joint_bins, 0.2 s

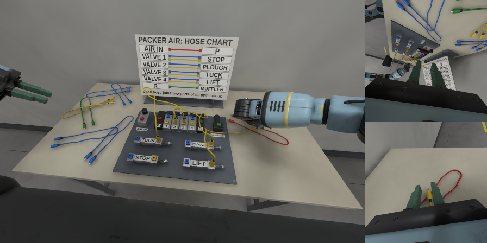R joints 116 29 -123 85 50 -94 -47, 603 -354 67, 32 -75 -58, -92 -39 0, 26. L joints 106 83 -73 74 134 -89 -77, 469 516 252, 25 -70 -67, 94 34 0, 25. Torso joints 435. Base. Head 5 50. Camera 175 7 521, 64 6 -76, 9 -100 0

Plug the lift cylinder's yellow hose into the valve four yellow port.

125 126 127 125 126 129 130 59 128 128 128 128 128 128 128 58 128 128 128 128 128 128
